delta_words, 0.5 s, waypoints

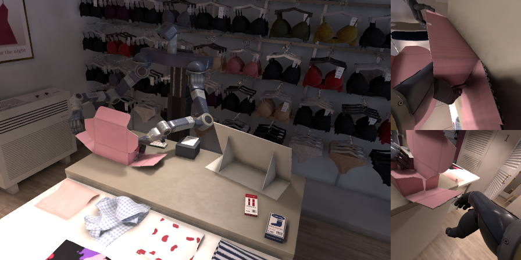R -644 760 1543, 34 90 -26, -1 -27 -96, 66, tips 15 7 124, 21 86 125, 4 88 125, -13 90 122, -27 84 110. L -290 796 1319, -27 69 -68, 93 0 -38, 0, tips 16 -31 122, 20 -44 123, 4 -45 124, -12 -46 122, -28 -49 110. Base. Camera 820, 3 41 91, 100 -7 0

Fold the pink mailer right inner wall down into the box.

R right 43 up 7 near 24 tipnear 7 ccw 10 tipleft 2 close 19t500513500i500491500m500491500r500491500l499498499 L right 1 down 6 near 1 tipnear 1t503478491i499512494m501505497r500501499l500500500 B500500500
